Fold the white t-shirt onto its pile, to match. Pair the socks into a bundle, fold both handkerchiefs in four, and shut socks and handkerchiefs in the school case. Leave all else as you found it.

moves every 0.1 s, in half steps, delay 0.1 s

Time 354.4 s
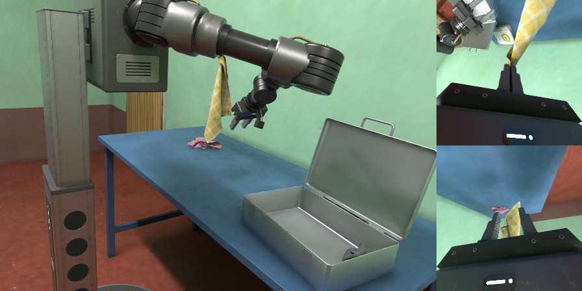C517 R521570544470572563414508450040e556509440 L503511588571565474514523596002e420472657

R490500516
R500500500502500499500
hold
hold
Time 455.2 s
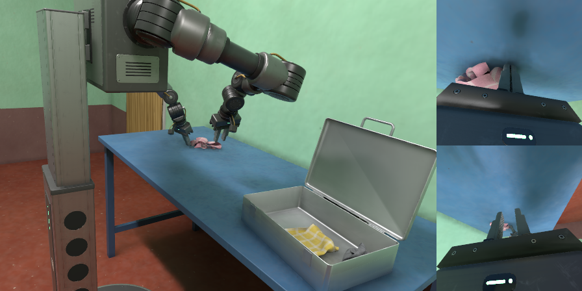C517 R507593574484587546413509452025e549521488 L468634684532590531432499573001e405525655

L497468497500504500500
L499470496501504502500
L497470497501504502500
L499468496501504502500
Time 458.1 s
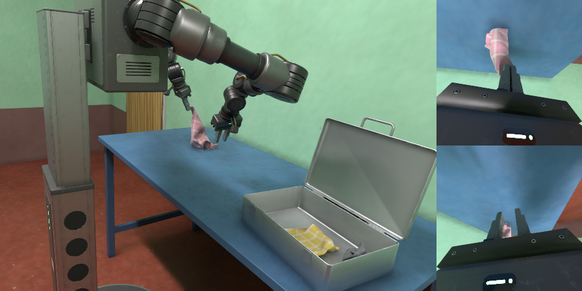C517 R508593572483587547413509452025e549522486 L466584680535591524451495587001e385495662

R504498494e503498495 L503448489499512503500e494472500
R504498494503500501500e504496492 L503448489501512502500e494472500
R504500494 L502448487500514500500
R504500492 L503450484500514500500
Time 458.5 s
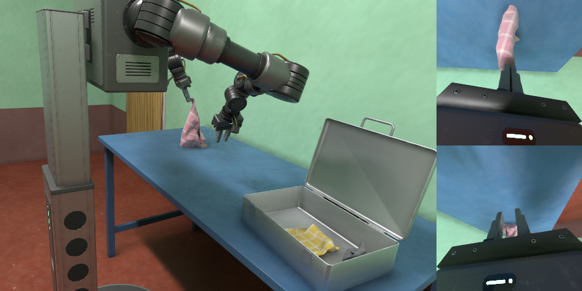C517 R509592571483586548413509452025e550521484 L467572677536591521459495591001e383490662

R502498493 L503450484500514500500
R504498492501500502500 L503452482500514500500
R504498492 L504452480498516501500
R504498492503500501500 L508450474498518501500
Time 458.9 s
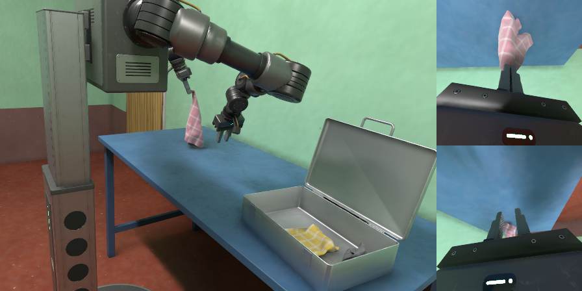C517 R510592569482586548413509452025e551521481 L467560673539591516470495595001e380485661

R504498492 L510448467500518500500
R506498492503500501505 L513448458500520500500
R506498492 L515448451500522500500
R506498492 L516448446500524500500e510470499
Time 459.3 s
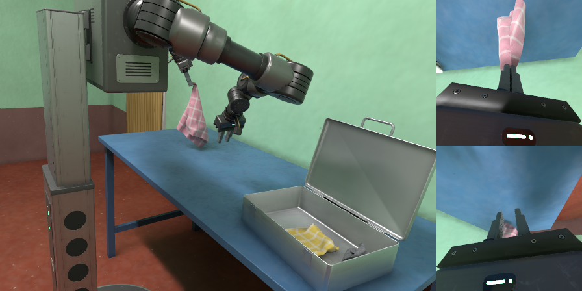C517 R511592568482585550413509452025e552521478 L470549666541591510485496599001e381481661

R506498492501500502500 L519452443500524500500
R506498492503500501497 L520456441499524498500
R505498490503500501500 L520462439499524498500
R505498490 L522466438499522498500
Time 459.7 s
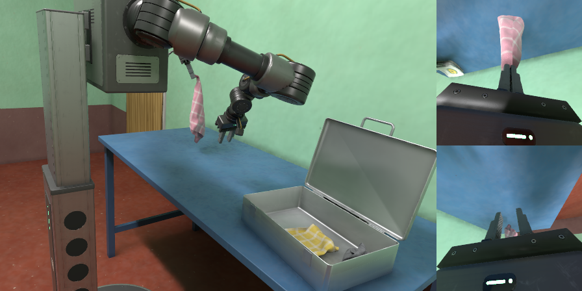C517 R512591566481584550412509452030e552522476 L473540655542591504500495600001e384477661

R505498490501500504500 L520474441500520500500
R505498490 L520484445500520500500
R508498491503500503500 L520492447500518500500
R506496492 L520496447500518500500
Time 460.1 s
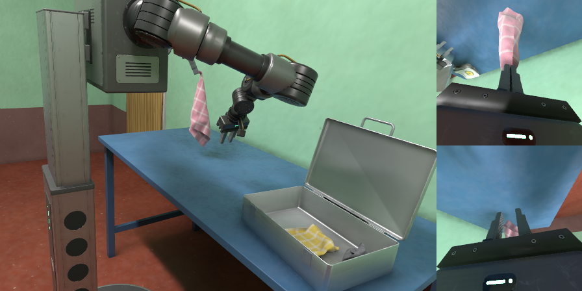C517 R513591564480583551412508453027e553522473 L477534643543590498515495599001e389474661

R504496488503500501505 L519496448500516500500
R506496487503500501503 L519498448502516499500
R506498487501500504500 L521498449501516497500e534484495
R507498489501500504500 L521498449499516498500e534486495
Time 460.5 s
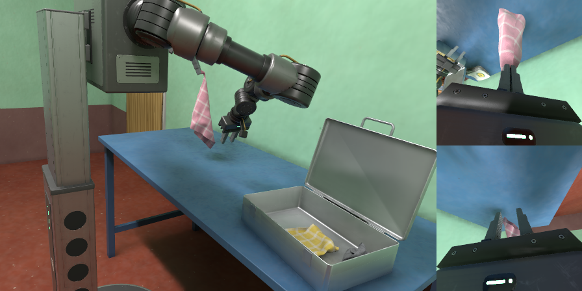C517 R515590562478582553412507453030e553522468 L482534630543590493528494596001e398471660

R509498489503500503500 L521496449500514500500
R507498489 L521498449500514500500
R506496487503500503500 L521498449500514500500
R508496487503500503503 L521498449500514500500
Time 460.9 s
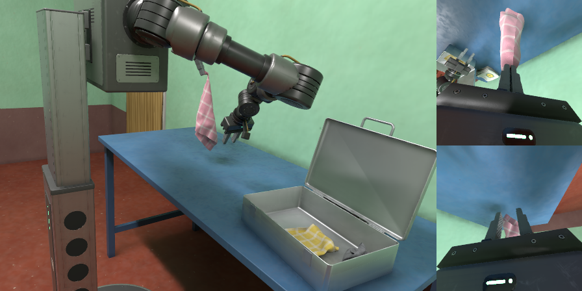C517 R516590559476581554412506453030e554522465 L486533621542590489537494593001e405470659

R508496487503500503500 L520498447500514500500
R506496487503498503504 L521498449499512498500
R506496487 L523500448500512500500
R506496487503500503500 L523500448500512500500
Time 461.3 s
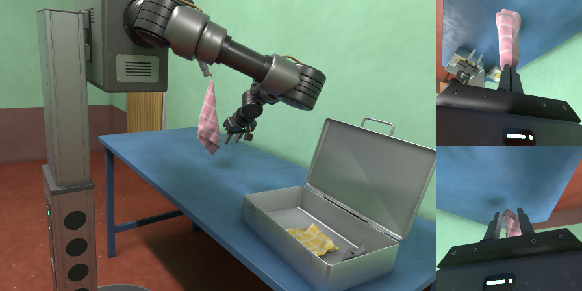C517 R518589557474579556412505452034e554522460 L491533610541590485546493589001e415468657

R508496487 L523498448500512500500e548482480
R510498484503500503500 L523498448500510500500e549484477
R508496487504500505500 L523498448501510502500
R508496485504500505505 L522500451501508502500
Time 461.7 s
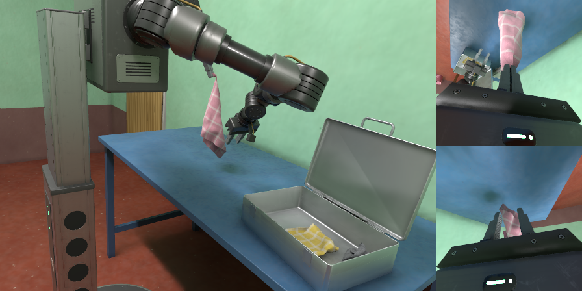C517 R519588554473577557412504452034e554522455 L496533599539590482553493585001e425465654

L515500470500506500500
L505500490
R499500503500500500497
hold
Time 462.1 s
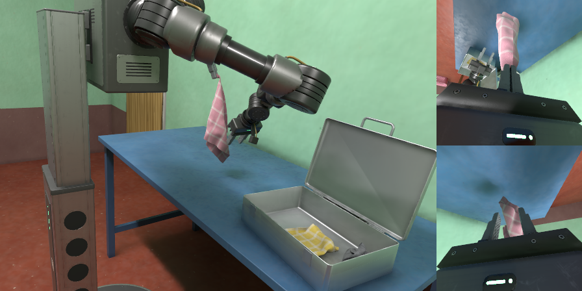C517 R521588552471576559412503453039e554522452 L499533591538591481557493582001e432465650

hold
hold
hold
hold
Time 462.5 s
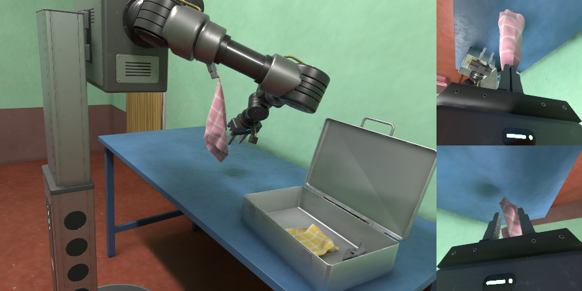C517 R521588552471576559412503453036e554522452 L499533592538590481557494582001e432465651

hold
hold
hold
hold
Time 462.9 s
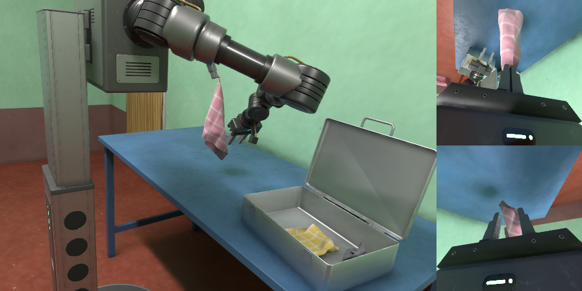C517 R521588552471576559412503453036e554522452 L499533592538590481557494582001e432465651

hold
hold
hold
hold
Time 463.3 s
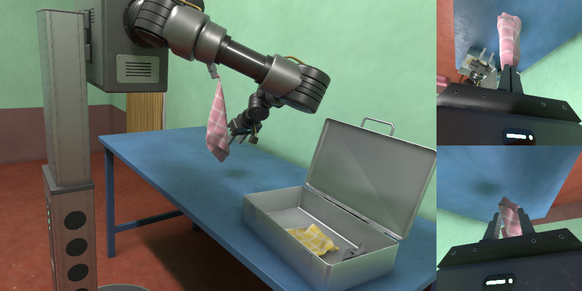C517 R521588552471576559412503453036e554522452 L499533592538590481557494582001e432465651

hold
hold
hold
hold
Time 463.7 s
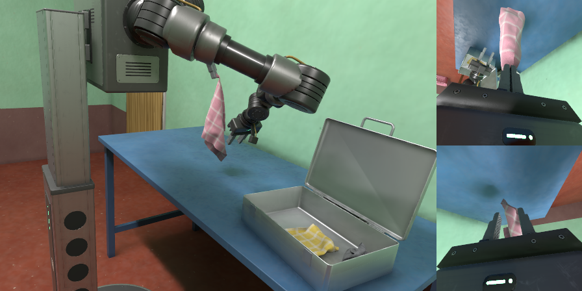C517 R521588552471576559412503453036e554522452 L499533592538590481557494582001e432465651

hold
hold
hold
hold
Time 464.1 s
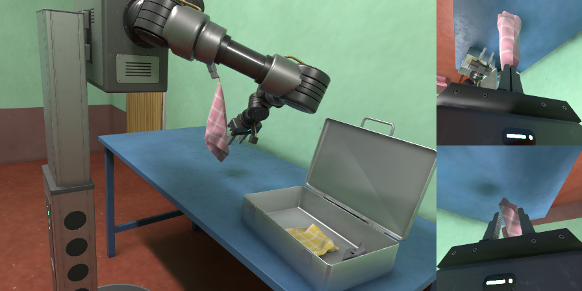C517 R521588552471576559412503453036e554522452 L499533592538590481557494582001e432465651

hold
hold
hold
hold
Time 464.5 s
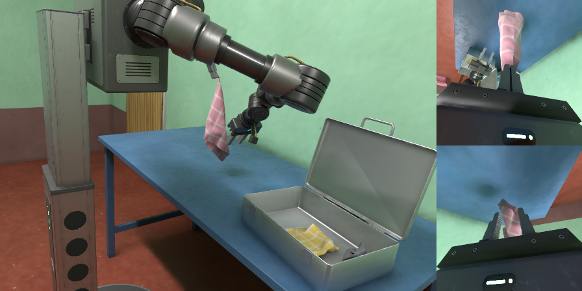C517 R521588552471576559412503453036e554522452 L499533592538590481557494582001e432465651

hold
hold
hold
hold
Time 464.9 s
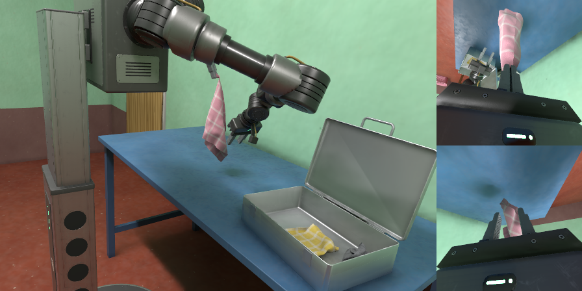C517 R521588552471576559412503453036e554522452 L499533592538590481557494582001e432465651

hold
hold
hold
hold
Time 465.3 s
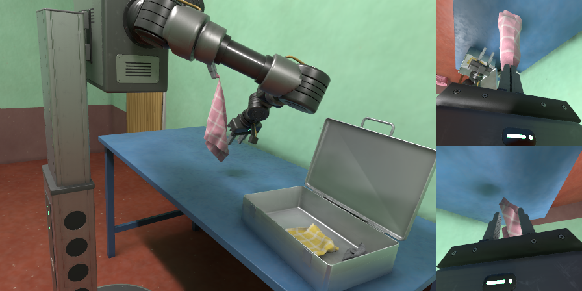C517 R521588552471576559412503453036e554522452 L499533592538590481557494582001e432465651

hold
hold
hold
hold
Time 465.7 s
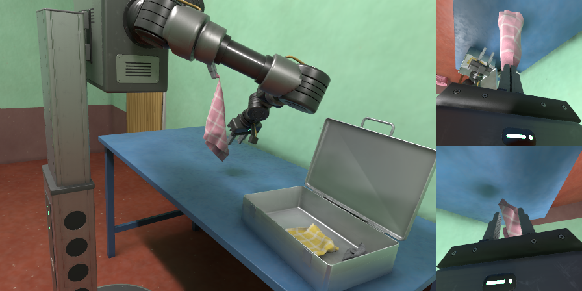C517 R521588552471576559412503453036e554522452 L499533592538590481557494582001e432465651

hold
hold
hold
hold
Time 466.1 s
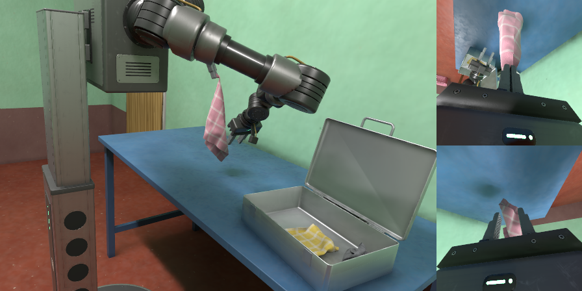C517 R521588552471576559412503453036e554522452 L499533592538590481557494582001e432465651

hold
hold
hold
hold
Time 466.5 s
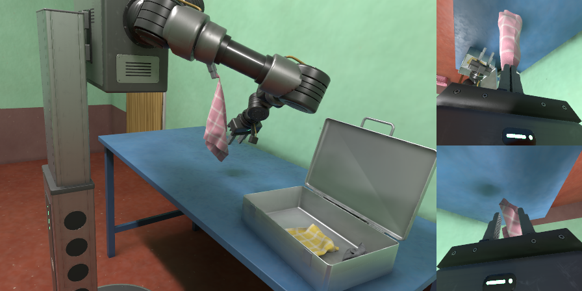C517 R521588552471576559412503453036e554522452 L499533592538590481557494582001e432465651

hold
hold
hold
hold
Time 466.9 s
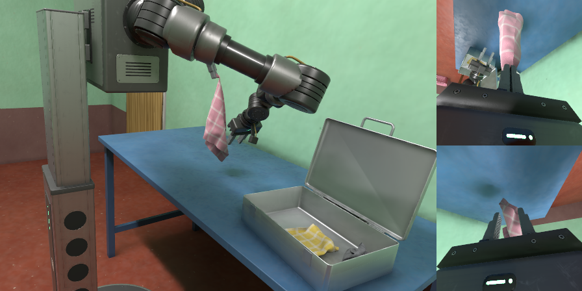C517 R521588552471576559412503453036e554522452 L499533592538590481557494582001e432465651

hold
hold
hold
hold
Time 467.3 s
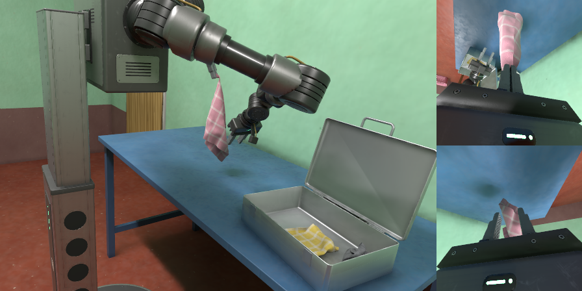C517 R521588552471576559412503453036e554522452 L499533592538590481557494582001e432465651

hold
hold
hold
hold
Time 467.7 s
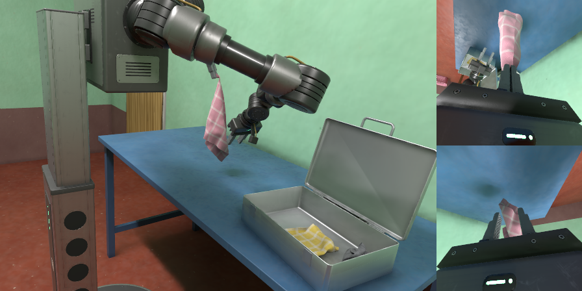C517 R521588552471576559412503453036e554522452 L499533592538590481557494582001e432465651

hold
hold
hold
hold
R501498502 L500500500503510501500
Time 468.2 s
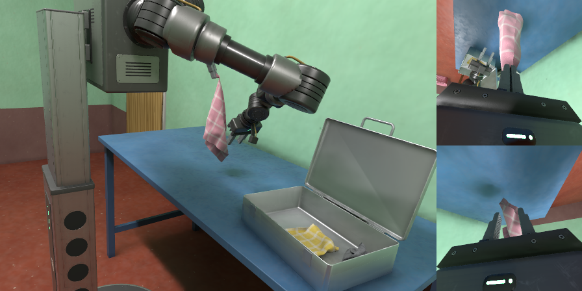C517 R521588552471576559412503453036e554522452 L499533592538590481557494582001e432465651

R501496504 L500500500504520505500
R499496504501498502500 L500500500504524505500
R499496504 L500500500503526503500
R501496504 L500500500503526503500
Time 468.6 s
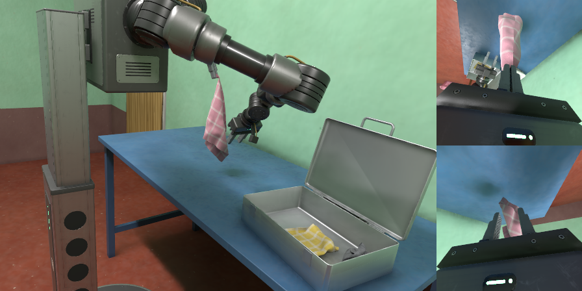C517 R521587553470575558412502452036e554522453 L499533592532592478570493572001e433465650

R502496506 L500498500503524503500
R502496506503498501500 L499498498503524503500
R499496504 L499500498503526501500
R501496504 L500500500503526501500
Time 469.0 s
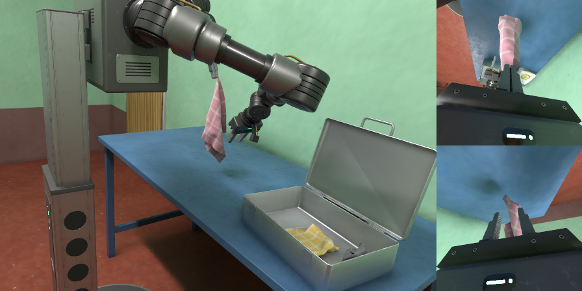C517 R521586554469575559413502451036e554521454 L499533592526593475580494559001e434465650

R499496504 L500500500501526502500
R500496506501500502500 L500500500501526502500
R500496506 L500500500501524502500e508492493
R501496504503498501500 L500500500501524502500
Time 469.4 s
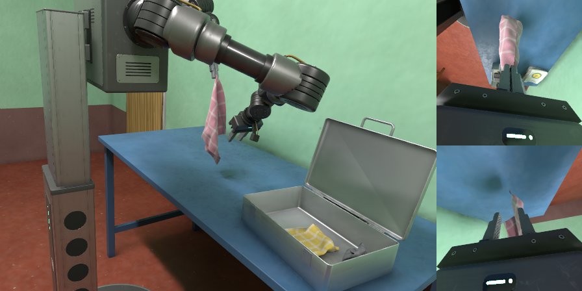C517 R521586555468574559413502451036e554521454 L499533592520594471590494543001e435465649

R501496504 L499498498500526500500
R501498504 L499500498498526501500
R500496506501500502500 L498500501498526501500
R499496504 L499500503498524501500
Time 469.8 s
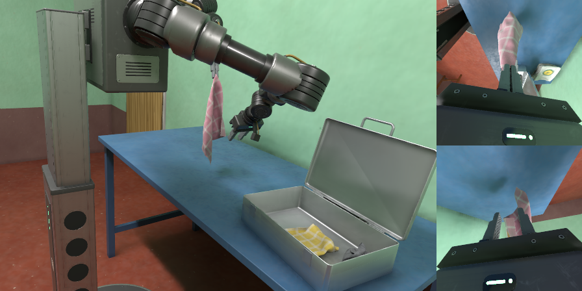C517 R521585556467573560413502450036e554521455 L499533592513594467597495525001e437463648

R499496504503498501500 L500500500498524501500
R499496504 L499500498498526501500
R501496504 L499500498498526501500
R501496504501500502500 L500500500496524499500
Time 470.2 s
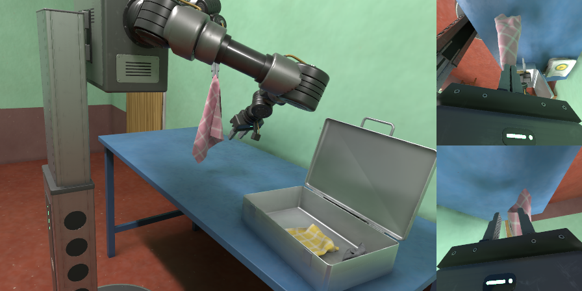C517 R521584557466572560414502449036e554521455 L499533592506593464600496504001e440463646

R500496506 L500500500496524499500
R500496506 L500500500496526499500
R501496504503498501500 L500500500496526499500
R501496504 L500500500496524499500
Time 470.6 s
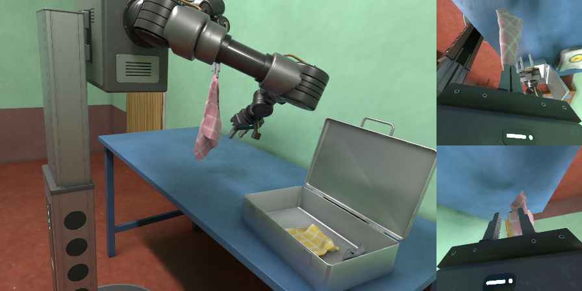C517 R521583559465571561414501449036e554521456 L499533592499592460599495486001e442463645

R501496504 L499498498495522497500e508490491
L500498500497514499500
hold
hold
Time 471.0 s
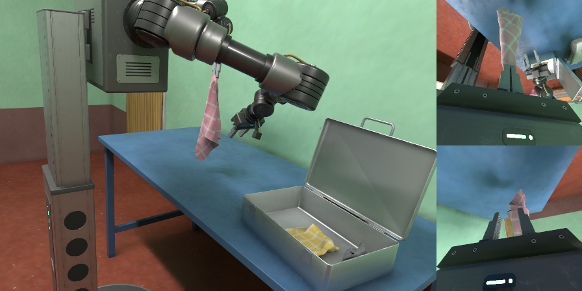C517 R522583559465571561414501449036e554521456 L499533592495591458597494475001e443461643

hold
hold
hold
hold
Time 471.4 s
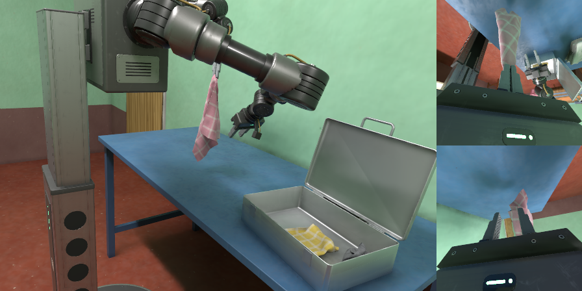C517 R522583559465571561414501449036e554521456 L499533592495591458597494475001e443461643

hold
hold
hold
hold
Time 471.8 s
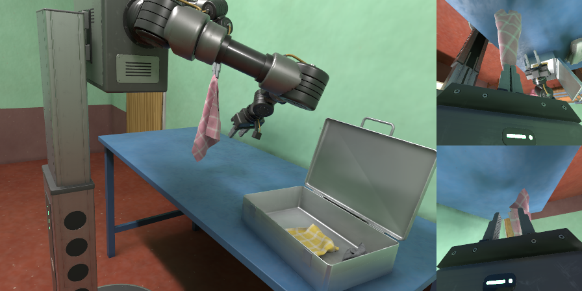C517 R522583559465571561414501449036e554521456 L499533592495591458597494476001e443461643

hold
hold
hold
hold
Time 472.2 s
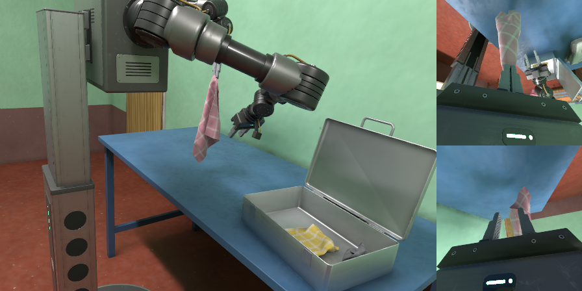C517 R522583559465571561414501449036e554521456 L499533592495591458597494476001e443461643

hold
hold
hold
hold
